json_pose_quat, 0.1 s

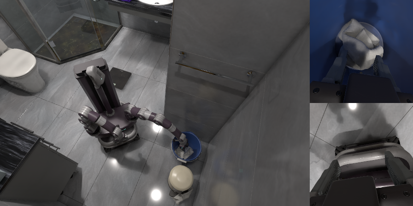R 286 15 388, 0 0 -100, 0 -100 0, 94. L 520 564 180, 24 19 -95, 63 -77 0, 55. Camera 878 92 1950, -46 19 -87, 39 92 0
{"right": {"position": [0.286, 0.015, 0.388], "rotation": [0.001, 1.000, 0.000, 0.000], "gripper": 0.094}, "left": {"position": [0.520, 0.564, 0.180], "rotation": [0.051, -0.931, -0.332, -0.144], "gripper": 0.055}}

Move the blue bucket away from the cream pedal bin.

{"left": {"position": [0.520, 0.563, 0.186], "rotation": [0.053, -0.930, -0.332, -0.147]}}
